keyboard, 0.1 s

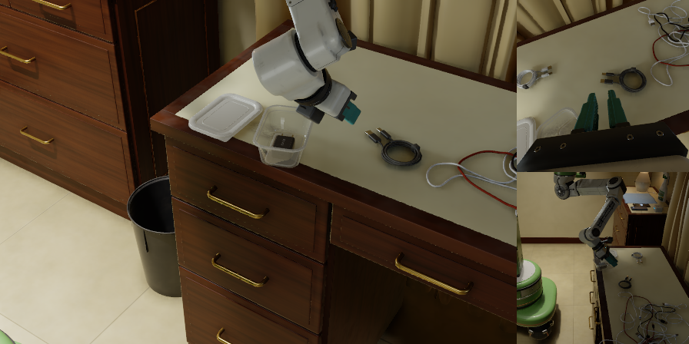R 145 669 1016, 50 70 51, 71 0 -71, 21. Camera 760, 0 62 79, 100 1 0

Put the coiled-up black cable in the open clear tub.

> d15 f2 s1 e4
